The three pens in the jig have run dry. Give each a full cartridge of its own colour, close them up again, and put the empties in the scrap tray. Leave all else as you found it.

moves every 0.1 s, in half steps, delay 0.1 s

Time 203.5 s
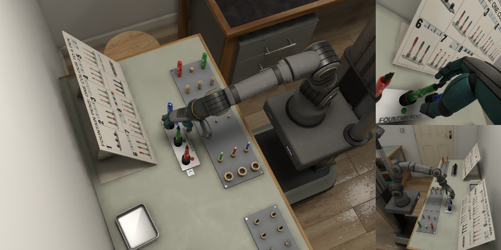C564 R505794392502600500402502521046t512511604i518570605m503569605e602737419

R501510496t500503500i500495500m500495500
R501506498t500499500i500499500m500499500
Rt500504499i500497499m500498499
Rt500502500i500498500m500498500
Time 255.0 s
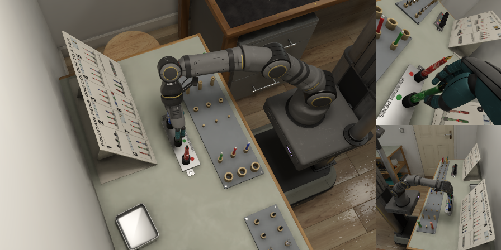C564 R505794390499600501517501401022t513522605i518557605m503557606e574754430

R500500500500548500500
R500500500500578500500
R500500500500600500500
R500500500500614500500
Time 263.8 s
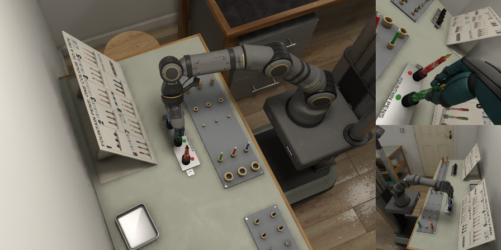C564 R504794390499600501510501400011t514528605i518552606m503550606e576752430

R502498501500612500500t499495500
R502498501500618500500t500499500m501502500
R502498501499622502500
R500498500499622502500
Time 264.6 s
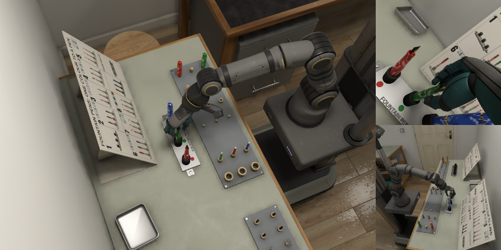C564 R505795390502600502410503456022t513522605i518557606m504557605e601736426

R496496499501622504500
R494496498503624505500
R496496501503624503500
R496496501504624501500
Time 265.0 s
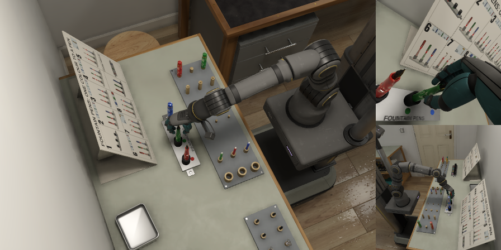C564 R506795389503600499402503520022t513522605i518557606m504557605e602737419

R496498501504624501500
R498498501504622501500
R500500500504606499500
R502500501504584499500
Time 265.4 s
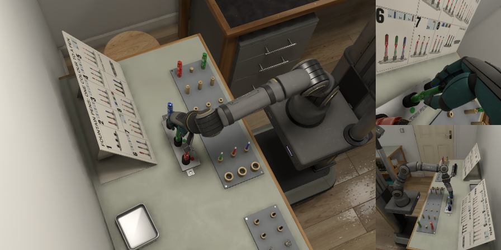C564 R505794389502600498436502577022t513522605i518557606m504557605e593745408

R502500499502552499500
hold
R500500500500510500500
hold
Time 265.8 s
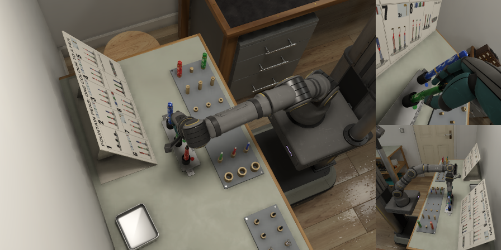C564 R505794389501600499468501595022t513522605i518557606m504557605e585754402

hold
hold
Rt500504500i500496500m500497500
Rt500507500i500494500m500495500
Ri500493500m500495500
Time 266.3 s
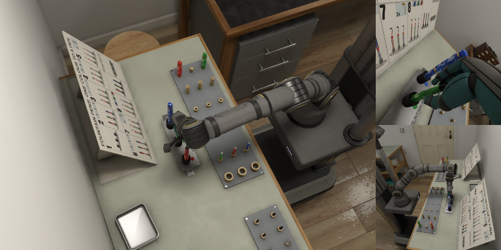C564 R505794389501600499469501595021t513523605i518556606m504556605e585754402

Rt500506500i500493500m500494500
Rt500506500i500493500m500494500
Rt500506499i500498499m500494499
Rt500503499i500496498m500499499
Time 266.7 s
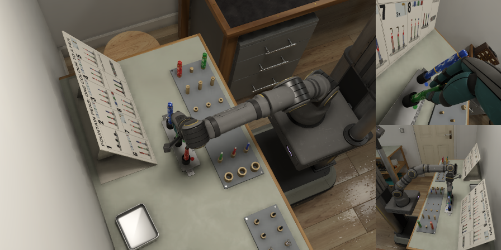C564 R505794389501600499469501595007t513529605i518549607m504549606e585754402

Rt500508497i499492497m500498498
Rt501512496i499489497m500497498
Rt501513495m500496498
Ri499489496
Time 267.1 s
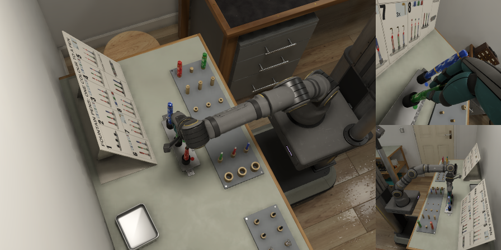C564 R505794389501600499469501595005t513531605i518548606m504549605e585754402

Ri499490496m500496498
hold
R502498501500498500500t500514495i499489496m500495498
R502498501500486500500
R502498501500468500500
R502498501500444500500
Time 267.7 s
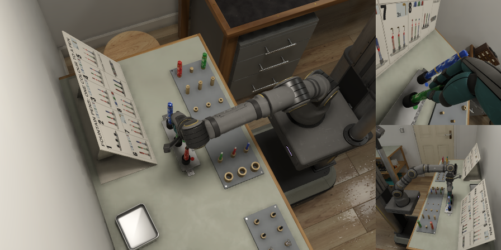C564 R504794389501600499467501595004t513531604i518547606m503548605e585754402

R503498503500422500500
R503498503500408500500
R503498503500402500500
R503498503500400500500
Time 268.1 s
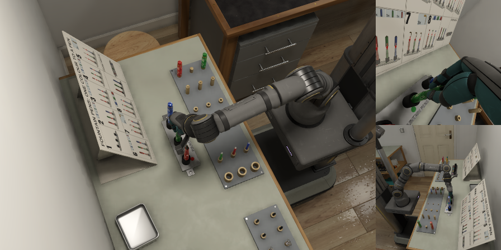C564 R505794389501600500437501578003t513531604i518546606m503548605e593745407

R503498503500398500500
R503498505500398500500
R503498505500398500500
R502498507500398500500
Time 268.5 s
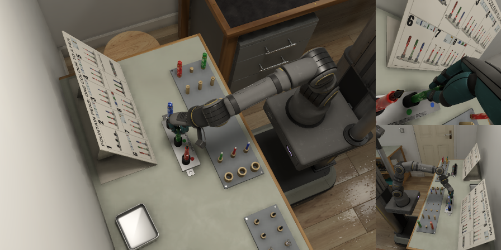C564 R505794389502600501406502534003t513531604i518546606m503548605e600738417

R500498506499398502500
R500498506499400502500
R498498506499400502500
R498498506499400502500
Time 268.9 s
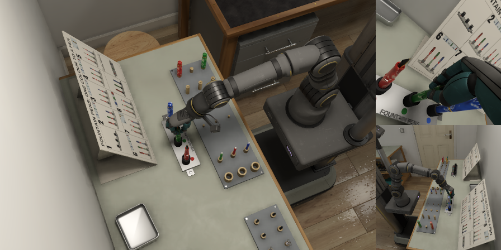C564 R505794390502600501402502480003t513532604i518546606m503548605e602736424

R496498505498398501500
R496498505498398501500
R496498505498398501500
R496500505498398501500
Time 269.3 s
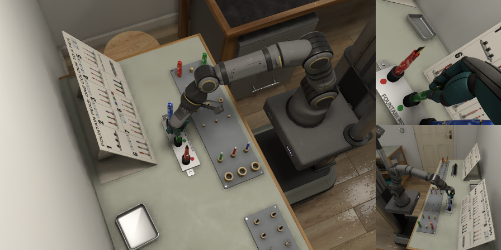C564 R505794390501600502426502432003t513532604i518546606m503548605e597737428

R497500503498398501500
R497500503498398499500
R495500503498400499500
R497500503498414499500
